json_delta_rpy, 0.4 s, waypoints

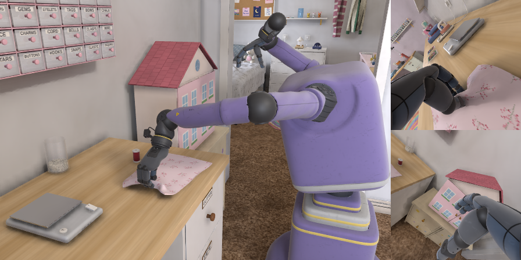R 414 9 303, 0 0 -100, 100 0 0, 83, tips 17 -11 104, 26 92 107, 7 92 107. L 572 637 20, -1 1 -100, -8 -100 -1, 2, tips 16 -24 106, 26 -41 107, 7 -42 107. Camera 109 1411 507, 35 -88 -33, -93 -37 -1

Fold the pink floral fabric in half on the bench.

{"right": {"position": {"x": -0.1, "y": 0.0, "z": 0.1}, "rotation": {"roll": 0.1, "pitch": -0.1, "yaw": 0.0}}, "left": {"position": {"x": -0.5, "y": -13.1, "z": 29.8}, "rotation": {"roll": 3.1, "pitch": -0.5, "yaw": -0.5}, "grip": 0.00, "thumb": {"thumb_x": 2.9, "thumb_y": -22.5, "thumb_z": -7.9}, "index": {"index_x": 0.0, "index_y": 14.0, "index_z": -8.0}, "middle": {"middle_x": 0.0, "middle_y": 7.8, "middle_z": -4.1}}}
